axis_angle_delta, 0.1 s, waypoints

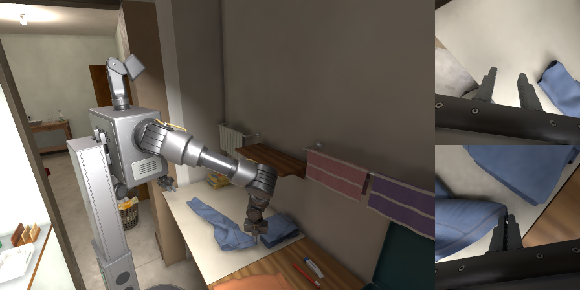R 455 -391 59, 17 5 -98, 50 -87 4, 3. L 386 312 82, 43 -4 -90, 41 -88 24, 35. Base. Camera -247 -925 874, 62 71 -33, 74 -67 -5

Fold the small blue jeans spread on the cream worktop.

right position: 0.4 -0.3 -2.0; rotation: -0.51 -0.29 -0.81 1.1; gripper: 0.5
left position: 0.0 0.0 0.0; rotation: 0.54 -0.21 -0.81 0.7
base: 0.0 0.0 0.0
